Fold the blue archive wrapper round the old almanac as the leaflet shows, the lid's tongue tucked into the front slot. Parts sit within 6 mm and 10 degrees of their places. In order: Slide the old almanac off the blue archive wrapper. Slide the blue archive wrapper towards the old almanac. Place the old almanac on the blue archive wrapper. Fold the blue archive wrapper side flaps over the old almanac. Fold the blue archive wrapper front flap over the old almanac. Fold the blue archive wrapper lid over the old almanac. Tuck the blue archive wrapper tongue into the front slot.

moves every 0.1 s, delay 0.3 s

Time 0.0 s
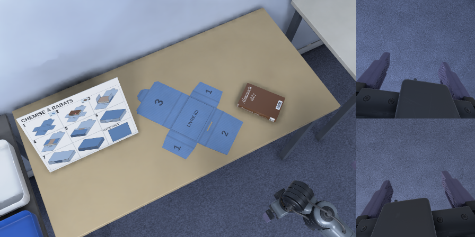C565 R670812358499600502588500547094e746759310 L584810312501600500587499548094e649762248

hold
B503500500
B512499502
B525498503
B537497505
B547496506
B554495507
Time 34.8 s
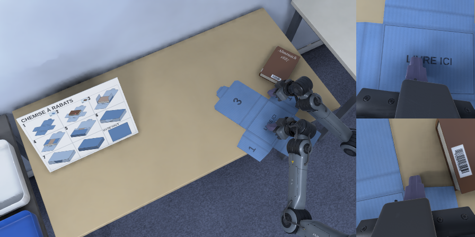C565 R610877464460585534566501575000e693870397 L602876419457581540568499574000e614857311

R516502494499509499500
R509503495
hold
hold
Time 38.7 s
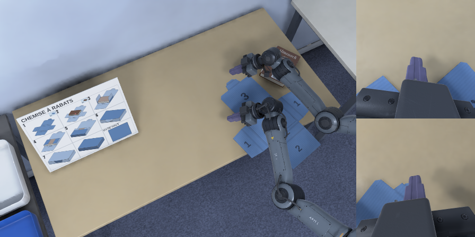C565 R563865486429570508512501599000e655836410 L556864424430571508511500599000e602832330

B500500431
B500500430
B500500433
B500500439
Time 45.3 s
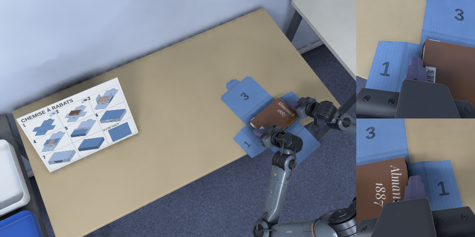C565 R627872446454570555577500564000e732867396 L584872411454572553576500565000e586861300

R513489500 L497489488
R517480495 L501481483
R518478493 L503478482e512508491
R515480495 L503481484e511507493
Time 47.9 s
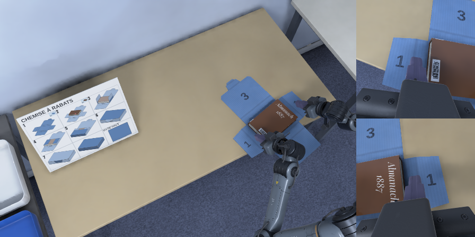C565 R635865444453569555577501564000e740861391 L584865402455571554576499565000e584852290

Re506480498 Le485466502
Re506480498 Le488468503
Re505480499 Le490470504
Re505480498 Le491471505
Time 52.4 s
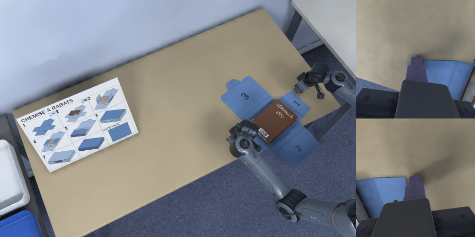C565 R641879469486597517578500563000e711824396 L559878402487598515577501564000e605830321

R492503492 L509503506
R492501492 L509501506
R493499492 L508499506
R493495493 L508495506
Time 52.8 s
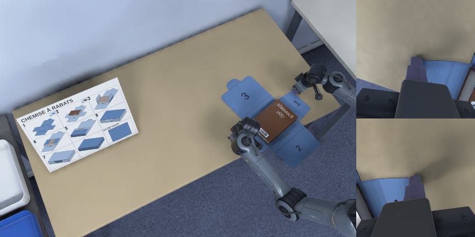C565 R639879468487597518578499563000e710824396 L560878403486598514576502565000e605830322

R492491493 L508492506
R491489493 L508490508
R491489493 L509489508
R495488496 L506488505
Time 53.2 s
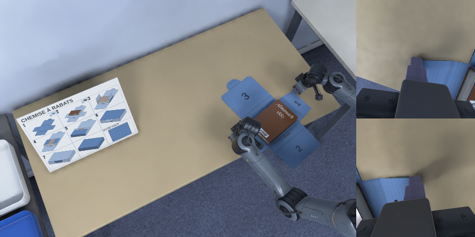C565 R639877468487597519578498563000e711824396 L560877403485598513576502565000e606830322

R495488497 L506490504
R497493498 L504494503
hold
hold
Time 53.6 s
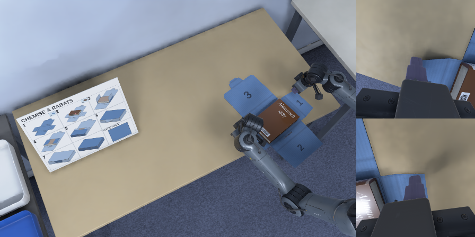C565 R636872465485597517577500563000e709824395 L563872406487598515577500564000e610830326

hold
R503501500497500500540
R506503500495500500540
R507503500495501500540
R507503499494501500540
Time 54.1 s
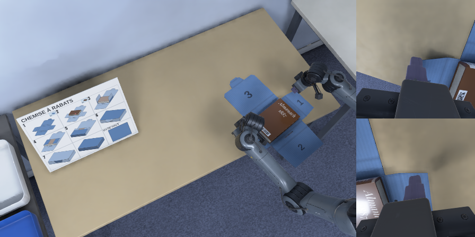C565 R636871465485597517578501563000e708824394 L564871406487598515577500564000e612830327

R504506500494501500533
R502509500494500500500
R501510500
R500510500
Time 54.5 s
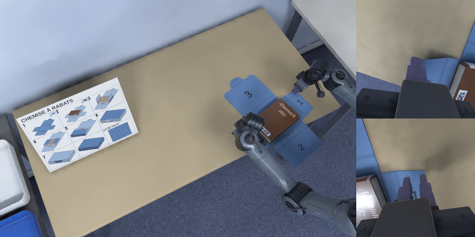C565 R639872465485598509578506562025e706823394 L564871406487598516577500564000e612830327

R500510499
R499509498
R496505496
R493503494
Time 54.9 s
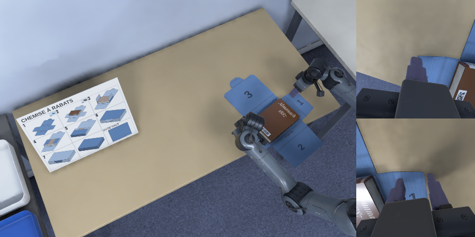C565 R639877465485599504578509562044e705822395 L564871406487598516577500564000e612830327

R492501493
R493498494
R496494496
R499491499
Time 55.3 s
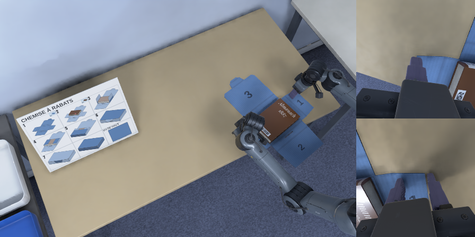C565 R638878464486599505578508561044e705822395 L564871407487598516577500564000e612830327

R499489500
R497489498
R496489497
R495490497
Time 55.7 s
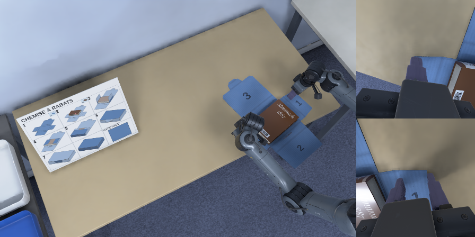C565 R636876462485599504578509562044e704822394 L564871406487598516577500564000e612830327

R495490497
R495491497
R496495498
hold
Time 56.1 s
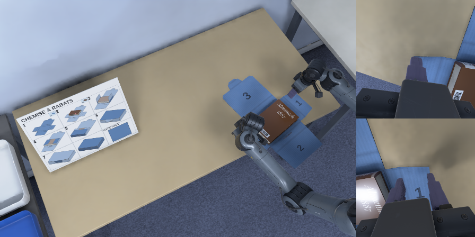C565 R635871461485599504578509562044e703822393 L564871406487598516577500564000e612830327

hold
R501500500
R501500501500500500504 L500500500500500500540
R504504503501500500500 L503501501500500498540
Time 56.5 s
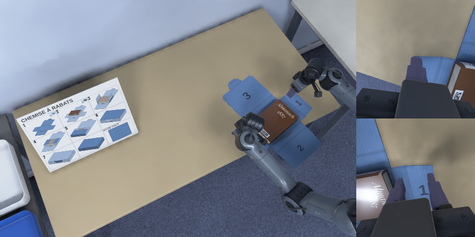C565 R633869460485599504578509562044e702821393 L564871406487598516577500564000e612830327

R507508506502499500500 L507502501499500495540
R508509507503499500500 L509503501498500494540
R507509506503499499500 L509504501498500495540
R504510503500499499500 L505506501499501495500
R502510501497500499500 L501509500499501495500
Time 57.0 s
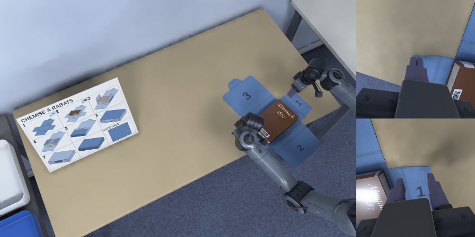C565 R635871461485599506578508562048e703822393 L565872406491598515577497564008e614830329

R500509501 L500510500
R499509501499500500500 L499509500
R499509499 L501509500
R498507497 L502508502499500500500
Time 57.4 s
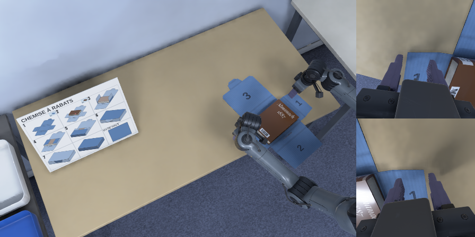C565 R637875463486599506577507563048e704822395 L567875407499599513577492564048e615829333

R495505495 L505505504
R492502494 L508503507
R493502494 L508503506
hold
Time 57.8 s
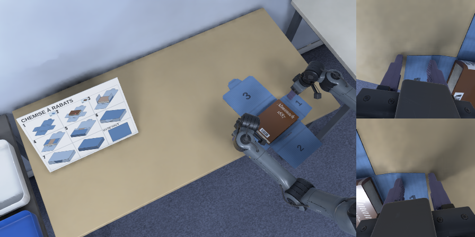C565 R636878463486599505577508563048e704821395 L568878407499599512577493564048e613829331

R497502496
hold
hold
R496501496 L505501503
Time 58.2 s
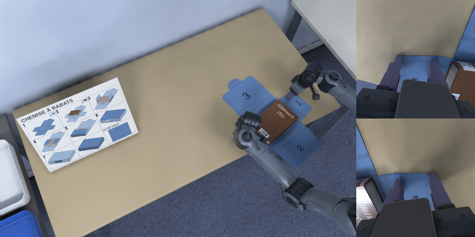C565 R635878462488599506578506563049e704821395 L569878408498599510577495564049e612829331

R495499495 L506499504502500498500
R495495495498500502500 L506496504503500498500
R495492495498500503500 L505492505503500497500
R494490495498499504500 L506490505503500496500
R494490495497499504500 L507489506e510496512
R493489494 L508489507503500497500e510495512
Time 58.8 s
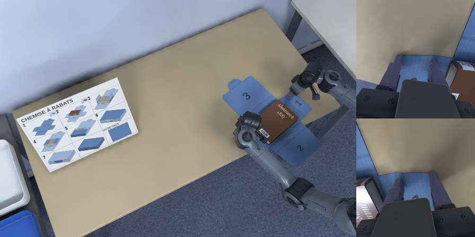C565 R635878462488599505578506563049e703821395 L569878408498599511577494564049e613829331

R496488497498501502500 L504489504503500497500e511496511
R495488497498501503500 L505489503502500497500
R494490495 L506490504502500498500
R493492494498500502500 L506491505
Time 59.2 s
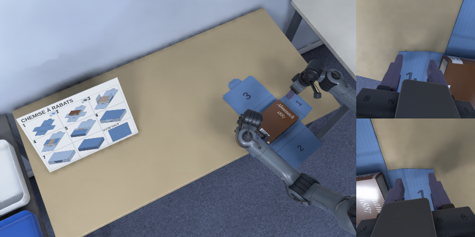C565 R633873460484599503577511563048e702821393 L571873410502599514576489564048e617827336

R493493494 L506493505501500499500
R496495496 L504496503
L502499501500500499500
hold
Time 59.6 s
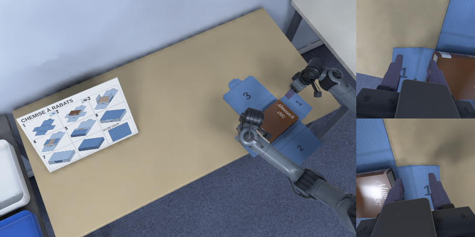C565 R631869458481598500577515562048e699821392 L573869412505598517576485563048e622826340

hold
R514506511500500497460 L487505488496500502460
R529512520501500493460 L475510476493500503460
R535514524502500491460 L471512472492501503460
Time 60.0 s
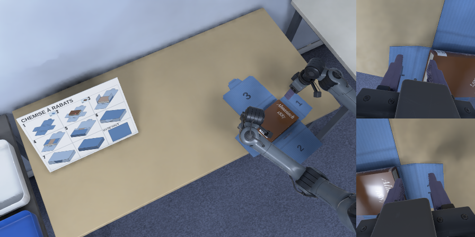C565 R630867457480598500577516562048e699821391 L574868413506598518576484563048e623825341

R532514521501499491500 L474512475492501503460
R519513512500499493500 L484513485493500501469
R506512504498500495461 L494513495495500499500
R500511500 L499511499497500499500
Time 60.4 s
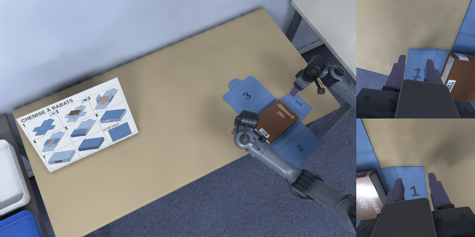C565 R640872464489599501578508562048e703820396 L566871404503600509577492564031e618826338

R500509500499500499500 L501509500
R500509498 L503509501
R498508498 L503508502
R494505496 L505505504
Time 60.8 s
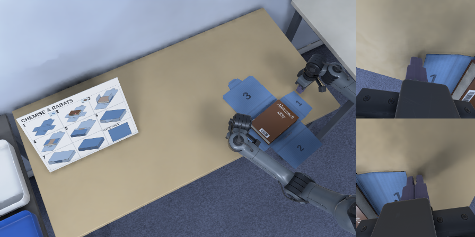C565 R644877468496600499578503563005e704818401 L561877400503600501577497564000e612826336

R491504494 L508503507
R490503492 L509503508500501499500
R493503492500499501500 L508503506501501499500
R494502492505499506500 L507502505507500503500
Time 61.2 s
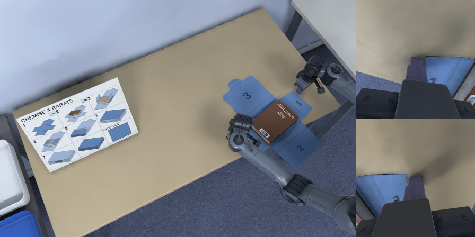C565 R644879467497600499578503562000e704817401 L562879401502600501577498564000e611826334

R494501493510500511500 L506501505513500508500
R494500492513500513500 L506501504516501510500
R494499492512499513500 L507500504516501508500
R493497493506499510500 L508499504512501504500
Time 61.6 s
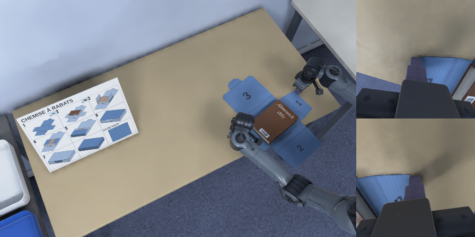C565 R643879466495600504578501562000e705820399 L563879402499600503576499565000e611828332

R493495494501499507500 L508497503507501500500
R492493495499499505500 L508494505505501497500
R493493495498499504500 L508492507504501496500
hold
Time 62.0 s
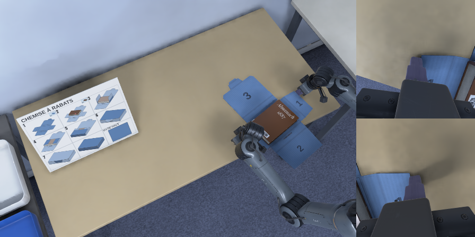C565 R643878466480596520578503562000e714829390 L563878402485597521577498564000e609833315

L506498505
R495500495
hold
hold
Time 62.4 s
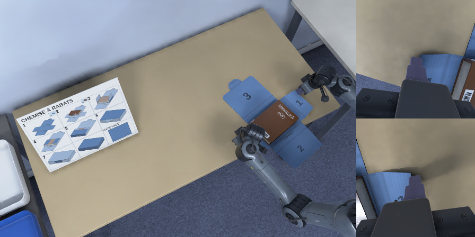C565 R642876465477595519578506563000e713829389 L564876402487596524577495564000e611834317

hold
hold
hold
hold
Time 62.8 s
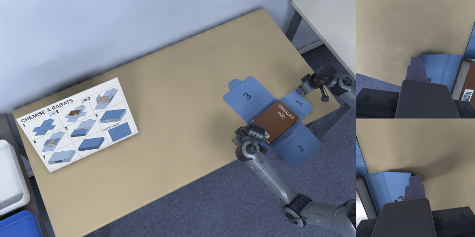C565 R642875465477595519578506563000e714829389 L564876402487596524577495564000e612834317

R495498495498500502500 L506496505502500498500
R497493498498500502500 L501492502502500498500
R495490498498500502500 L502490504502500498500
R494489497498500503500 L503490504502499498500
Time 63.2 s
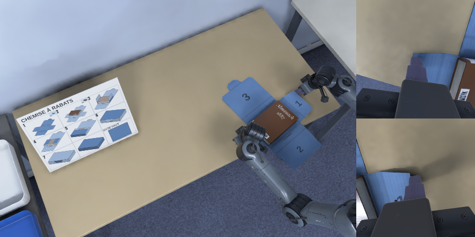C565 R641876464476595519577507563000e713829388 L566876403488596525577493563000e612834318

R493490496499500503500 L504490505502500499500
R492491494500500503500 L505491506503500499500
R491493495501501504500 L505492507505500499500
R492494496501501505500 L505494506505499500500e500501497
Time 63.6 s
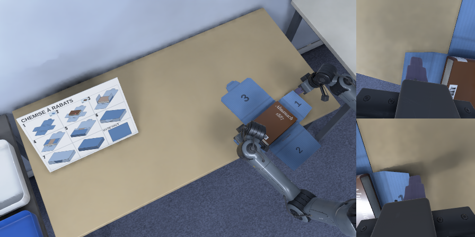C565 R640872464473595516577511563000e710828387 L567872405491596528576489564000e617833322

R495497497500500504500 L504497503503499500500e498501497
Le499500499
L500500500
hold
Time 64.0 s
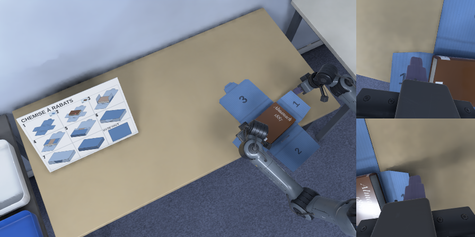C565 R636869462468593517577515562000e709829384 L569868407491594533576485563000e619834323

hold
hold
Re503499505
Re504498509
Re504498510
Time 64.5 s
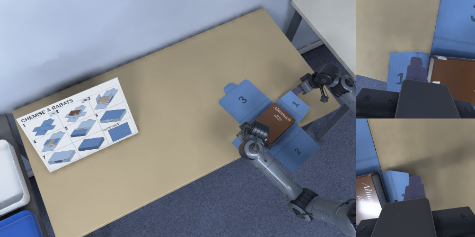C565 R636868461466593517576516562000e708829383 L569868407491594534576484563000e618834323

Re504497511
Re505496513
Re505496514
Re505495515
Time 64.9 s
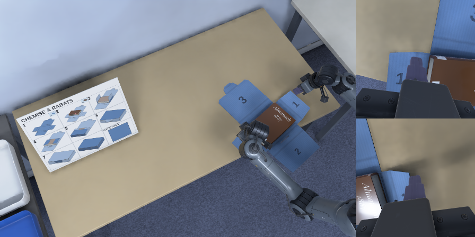C565 R636868461467593517576516562000e710829386 L569868407491594534576484563000e618834323

R500499500e506494516
R499498499499500501500e502495512
R497497498498500501500
R495495496497500502500
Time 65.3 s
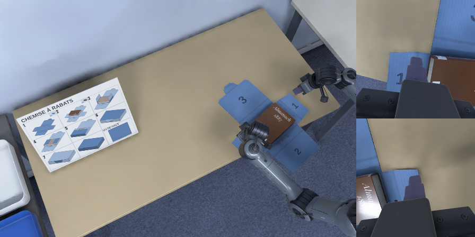C565 R636868461466593517576516562000e712827392 L569868407491594534576484563000e618834323

R494494495497499503500
R494494494497499503500
R494494494497500503500
R492494493497500504500
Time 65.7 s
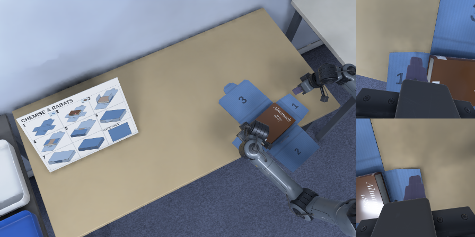C565 R635867460465592515576519562000e711825395 L569868407491594534576484563000e618834323

R491495494497500504500
R491497493497499503500
R492498493497500503500
R494499495
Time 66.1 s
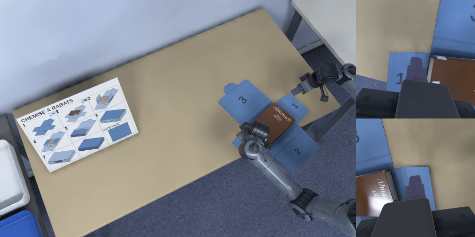C565 R631864457459591510574527561000e706825392 L569868407491594534576484563000e618834323

R498500498500500501500
hold
hold
hold
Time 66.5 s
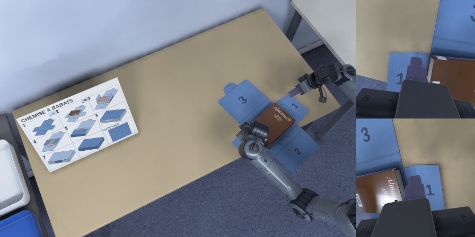C565 R628863455456590507573531560000e704824390 L569868407491594534576484563000e618834323

hold
Re503497501 Le496497495
R500501500e505494502 L500501500e492494491
R500501500e507492502 Le490492489
Re507491502 Le489490488
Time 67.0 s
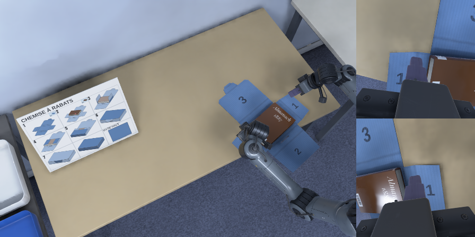C565 R628863455456589507573532561000e705824390 L569868407491594534576484563000e618834323

Re508489503 Le488487486
Re509487503 Le487485485
Re509485503 Le488482486
R500501500e509483503 Le488480486
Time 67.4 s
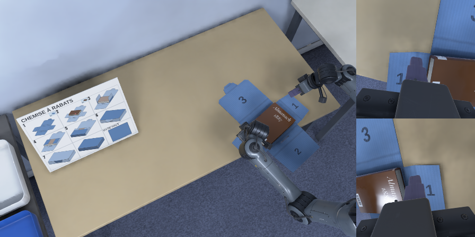C565 R628863455456589507573532561000e707821391 L569868407491594534576484563000e615830318

Re509481503 Le489479487
Re508481503 Le490478489
Re506480503 Le491478491
Re505480503 Le492478493
